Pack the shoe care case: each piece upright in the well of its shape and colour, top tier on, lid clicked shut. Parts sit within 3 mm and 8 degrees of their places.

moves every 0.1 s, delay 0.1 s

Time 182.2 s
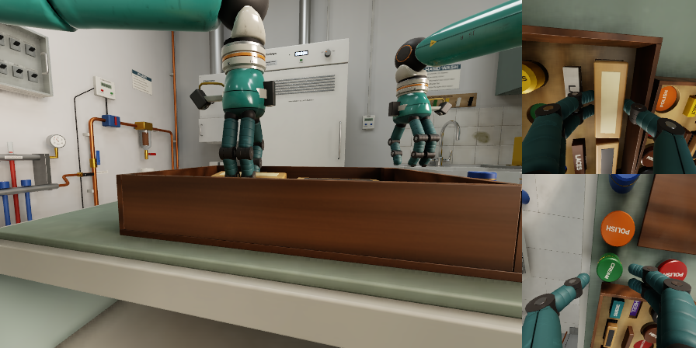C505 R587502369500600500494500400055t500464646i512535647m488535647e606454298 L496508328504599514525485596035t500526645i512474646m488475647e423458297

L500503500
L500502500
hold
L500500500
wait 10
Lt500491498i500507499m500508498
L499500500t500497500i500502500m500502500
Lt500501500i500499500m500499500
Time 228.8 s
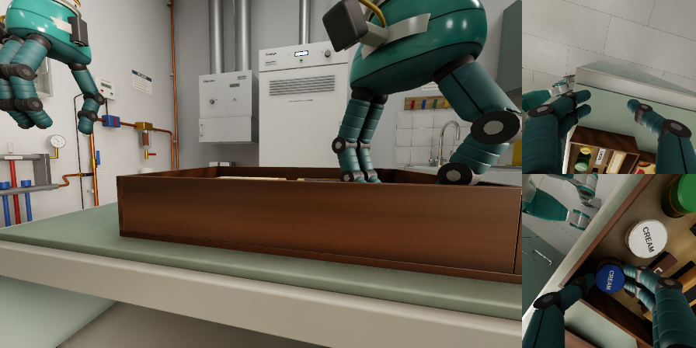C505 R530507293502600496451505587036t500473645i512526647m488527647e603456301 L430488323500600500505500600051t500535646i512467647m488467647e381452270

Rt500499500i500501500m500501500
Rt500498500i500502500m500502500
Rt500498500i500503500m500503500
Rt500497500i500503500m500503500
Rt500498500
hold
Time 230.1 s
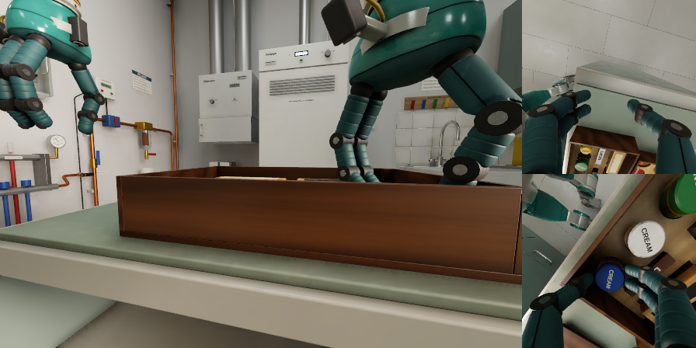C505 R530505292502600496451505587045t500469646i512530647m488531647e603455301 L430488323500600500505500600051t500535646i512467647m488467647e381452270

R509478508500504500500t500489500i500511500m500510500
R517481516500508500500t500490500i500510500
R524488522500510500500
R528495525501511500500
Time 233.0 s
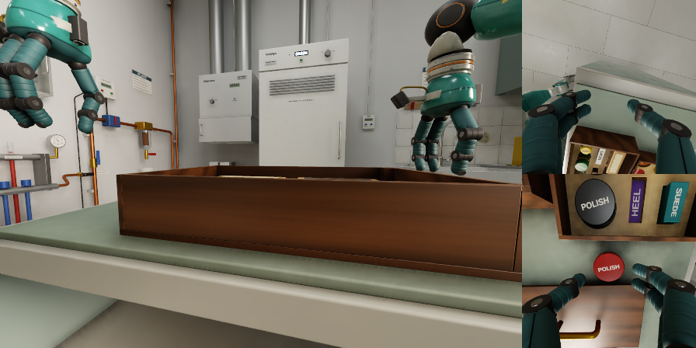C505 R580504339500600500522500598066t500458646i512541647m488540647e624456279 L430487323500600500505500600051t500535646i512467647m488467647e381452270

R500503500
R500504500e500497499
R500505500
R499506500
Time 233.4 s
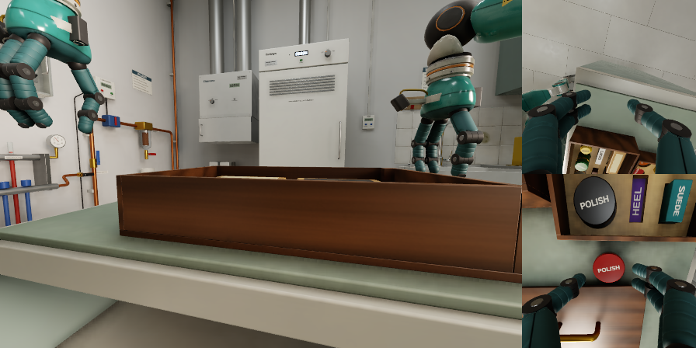C505 R580505339500600500522500598066t500458646i512541647m488540647e624455279 L430487323500600500505500600051t500535646i512467647m488467647e381452270

R500507500
R500506500
R500505500
R499505500
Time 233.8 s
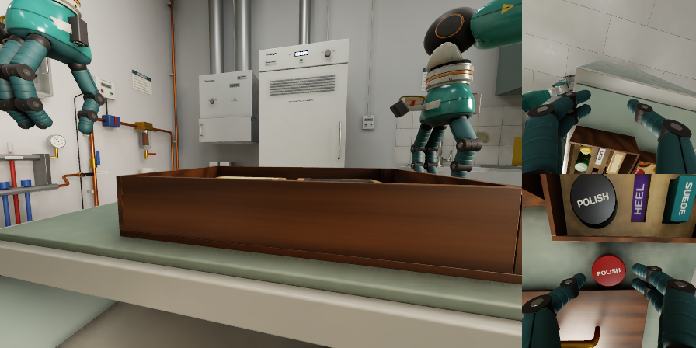C505 R580508339500600500522500598066t500458646i512541647m488540647e624456279 L430488323500600500505500600051t500535646i512467647m488467647e381452270

R499505500
R499506500
R500506500
R500506501
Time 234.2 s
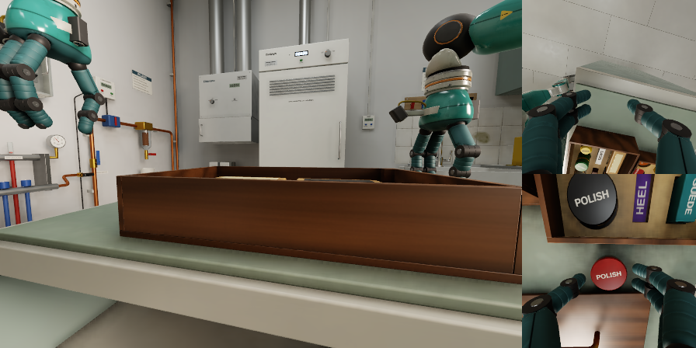C505 R580511339500600500522500598066t500458646i512541647m488540647e624457279 L430488323500600500505500600051t500535646i512467647m488467647e381452270

R500506501
R500506500
R500504500
R500503500
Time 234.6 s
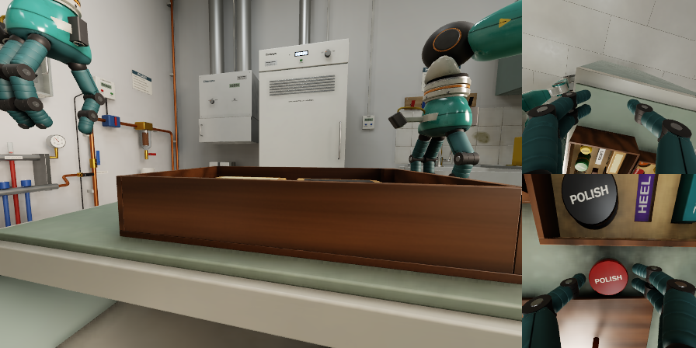C505 R580513339500600500522500598066t500458646i512541647m488540647e624457279 L430488323500600500505500600051t500535646i512467647m488467647e381452270

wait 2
Rt500502500i500498500m500498500
Rt500505500i500495500m500495500
hold
Rt500505500i500495500m500495500
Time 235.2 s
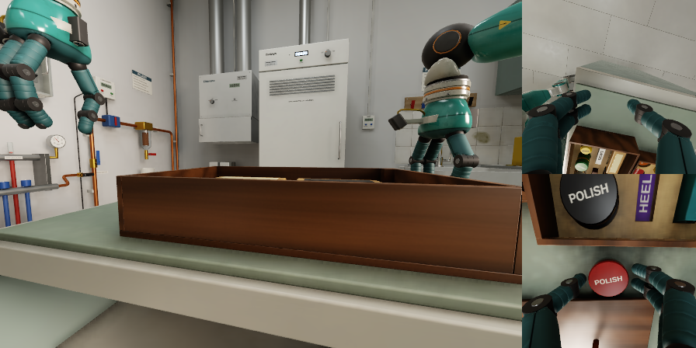C505 R580514339500600500522500598060t500461646i512538647m488538647e624458279 L430488323500600500505500600051t500535646i512467647m488467647e381452270

Rt500505500i500495500m500495500
Rt500505500i500495500m500495500
Rt500505500i500495500m500494500
Rt500499500i500495500m500499500
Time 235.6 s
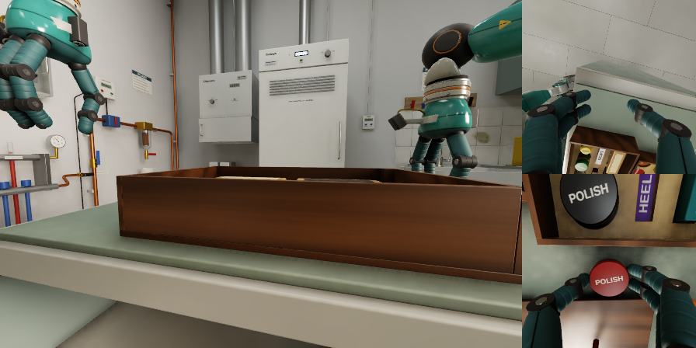C505 R580514339500600500522500598050t500465646i512532647m488533647e624458279 L430488323500600500505500600051t500535646i512467647m488467647e381452270

Rt500504499i500498499m500497499
Rt500509498i500495499m500494498
Rt500514497i500493498m500491498
hold
Ri500491499
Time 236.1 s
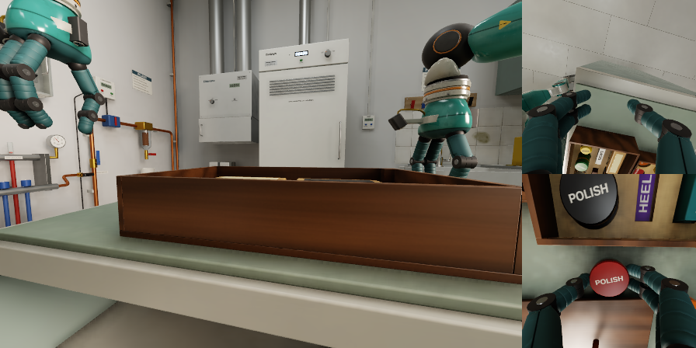C505 R580514339500600500522500598049t500467645i512532646m488532646e624458279 L430488323500600500505500600051t500535646i512467647m488467647e381452270

hold
hold
hold
R500496500
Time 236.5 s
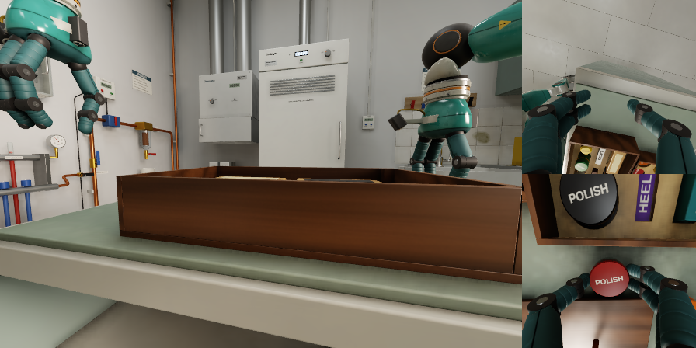C505 R580514339500600500522500598048t500467645i512532647m488532646e624458279 L430488323500600500505500600051t500535646i512467647m488467647e381452270

R500491500
R500482500
R499476501
R492472502500498500500
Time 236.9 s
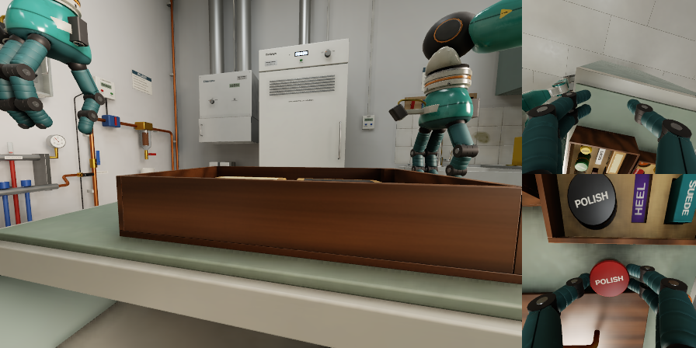C505 R580507339500600500522500598048t500467645i512532647m488532646e624456279 L430488323500600500505500600051t500535646i512467647m488467647e381452270

R483473503500494500500
R473483505500489500500
R464493506500484500500
R460498506500482499500e478501525
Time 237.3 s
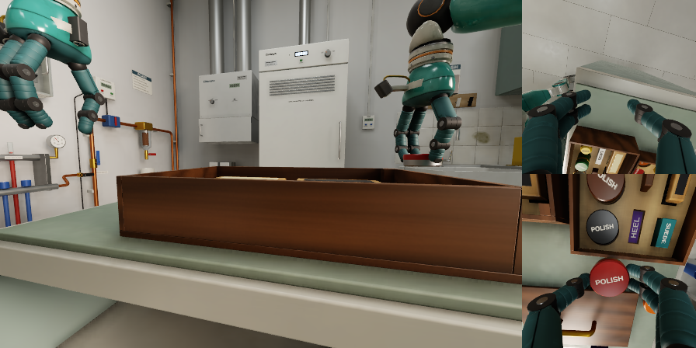C505 R569499341499600500506500600048t500467645i512532647m488532646e618456287 L430488323500600500505500600051t500535646i512467647m488467647e381452270

R459500506500483500500
R458500507500483500500
R459499508500482500500
R458499509500482500500
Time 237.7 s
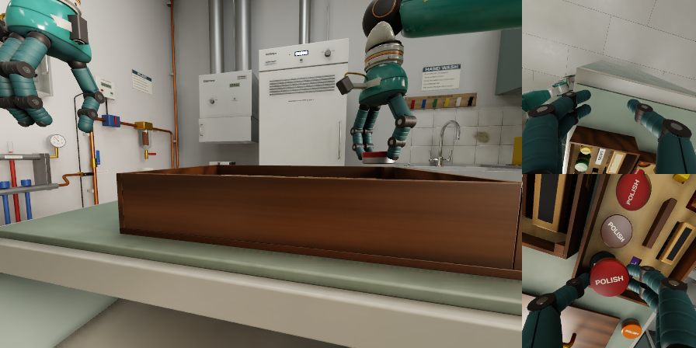C505 R553498344500600500482500598048t500467645i512532647m488532646e610456296 L430487323500600500505500600051t500535646i512467647m488467647e382452270

R458500509500483500500
R457500508500483501500
R459501507500482501500
R463504506501483500500
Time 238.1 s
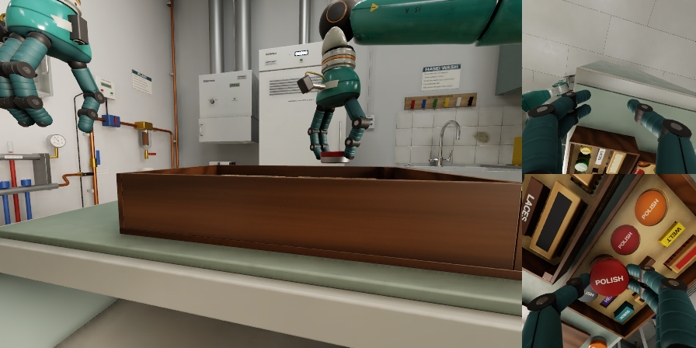C505 R532498348500600499453500588048t500467645i512532647m488532646e592458308 L430487323500600500505500600051t500535646i512467647m488467647e382452270

R469508505501485500500e476501510
R480515504500491500500
R490521502
R498520501
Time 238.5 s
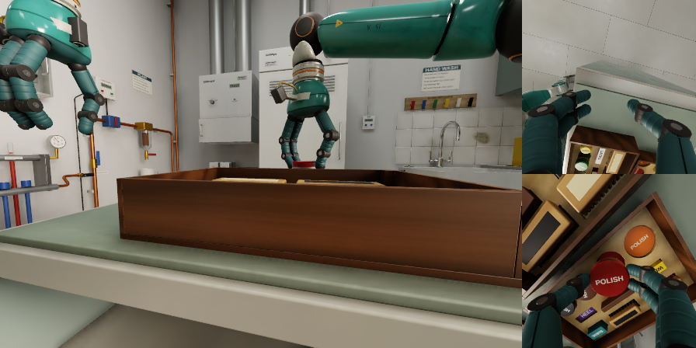C505 R519504349500600499440501580048t500467645i512532647m488532646e581460311 L427486321500600500504500600051t500535646i512467647m488467647e379450268

R501512501
R501505500
hold
hold
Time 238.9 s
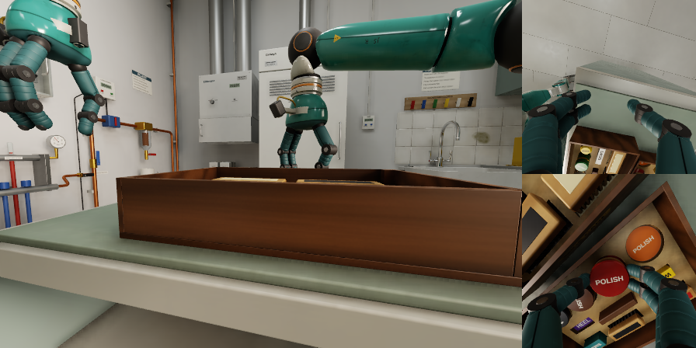C505 R519507349500600500441500580048t500467645i512532647m488532646e582461311 L427486321500600500504500600051t500535646i512467647m488467647e379450268

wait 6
R501502501
R501503502
R501503502
R500502501
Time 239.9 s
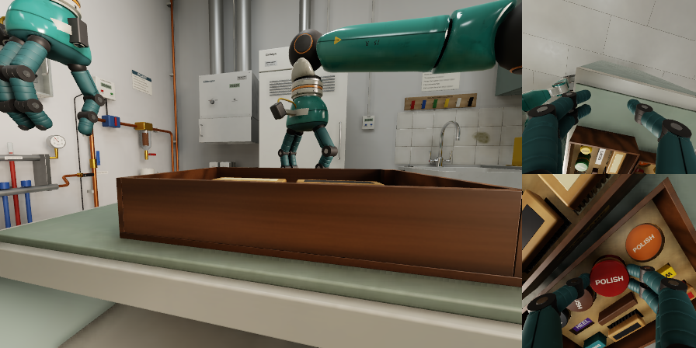C505 R520507350500600500441500581048t500467645i512532647m488532646e582462311 L427486321500600500504500600051t500535646i512467647m488467647e379450268

R500503500
R500503499
R501503500
R501502500
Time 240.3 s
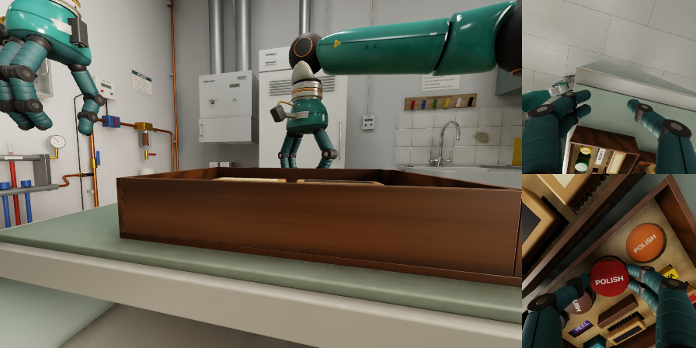C505 R520509350500600500441500580048t500467645i512532647m488532646e582463311 L427486321500600500504500600051t500535646i512467647m488467647e379450268

R500502500
R500503500
R500503500
R500502500
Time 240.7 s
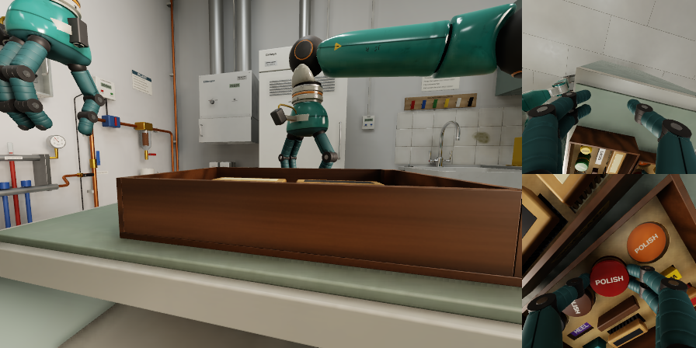C505 R520510350500600500441500580048t500467645i512532647m488532646e583463311 L427486321500600500504500600051t500535646i512467647m488467647e379450268

hold
hold
Rt500509498i500493498m500493499
Rt500503500i500497500m500497500
Rt500499500i500501500m500501500
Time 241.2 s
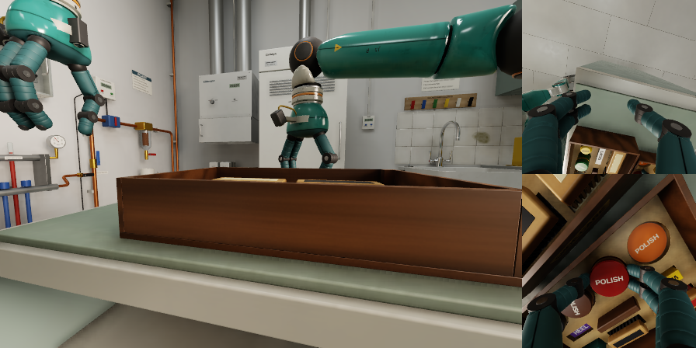C505 R520511350500600500441500580049t500466645i512532647m488533647e583463311 L427486321500600500504500600051t500535646i512467647m488467647e379450268

Rt500498500i500502500m500502500
Rt500497500i500503500m500503500
Ri500503500m500503500
Rm500502500
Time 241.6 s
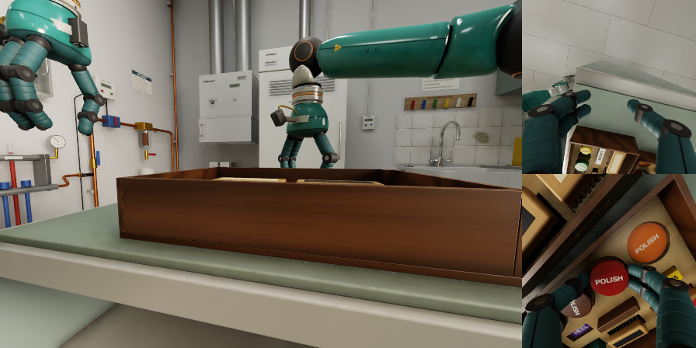C505 R520510350500600500441500580056t500463646i512536647m488536647e583463311 L427486321500600500504500600051t500535646i512467647m488467647e379450268

Ri500502500
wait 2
R500497500
R499492500
R500483500
R501477499t500496500i500504500m500504500
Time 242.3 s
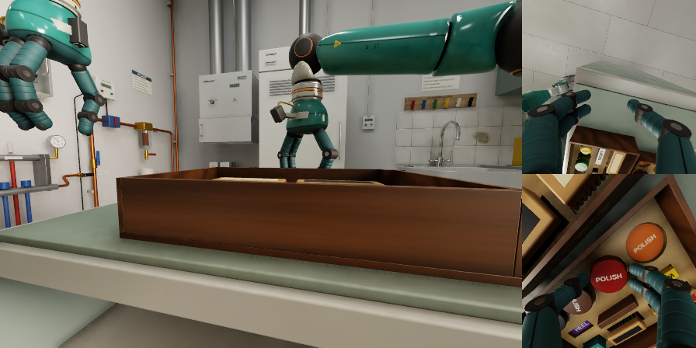C505 R520506350500600500441500580057t500463646i512536647m488536647e582461311 L427486321500600500504500600051t500535646i512467647m488467647e379450268

R507476501500503500500t500495500i500505500m500505500
R513478503500508500500
R518486504500513500500
R520494504500516500500
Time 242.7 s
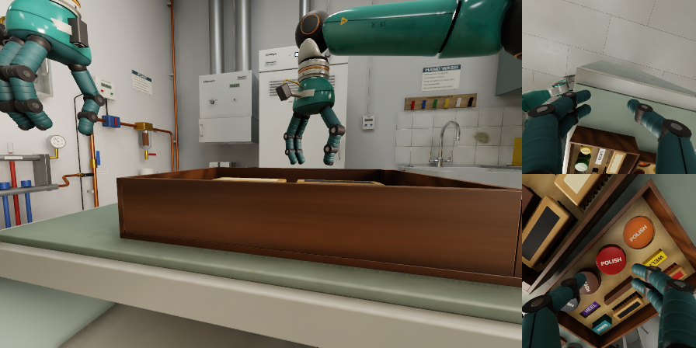C505 R524498351500600500448500585065t500458646i512540647m488540647e583458310 L427486321500600500504500600051t500535646i512467647m488467647e379450268

R523498503500517500500
R524498503500517500500
R525499504500517500500
R525501504500518500500
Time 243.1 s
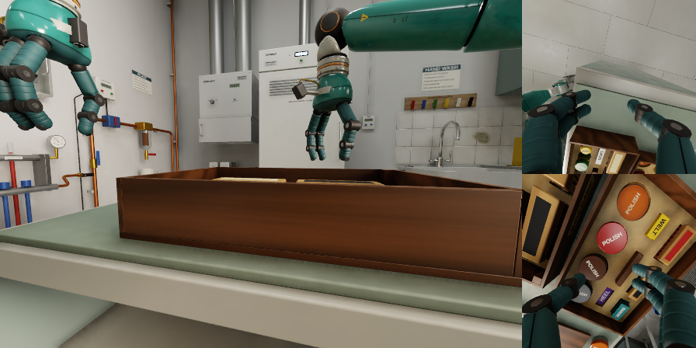C505 R535497353500600500475500597066t500458646i512541647m488541647e591457306 L427486321500600500504500600051t500535646i512467647m488467647e379450268

R525501504500517500500
R525501504500517500500
R525500504500518500500
R525500504500517499500
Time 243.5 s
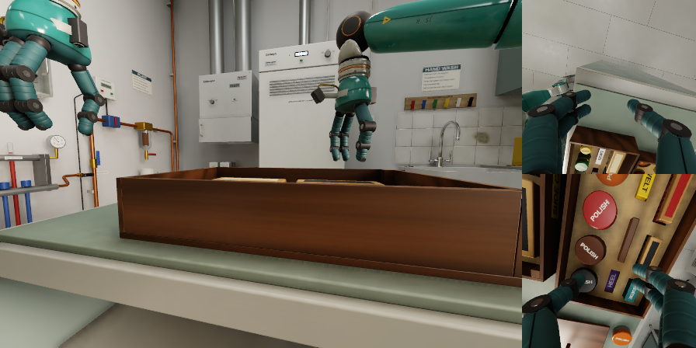C505 R546497354499600500502500600066t500458646i512541647m488541647e598457303 L427486321500600500504500600051t500535646i512467647m488467647e379450268

R525500504500517499500
R525500504500517500500e511497492
R525500505500517500500e511496491
R524500505500517500500
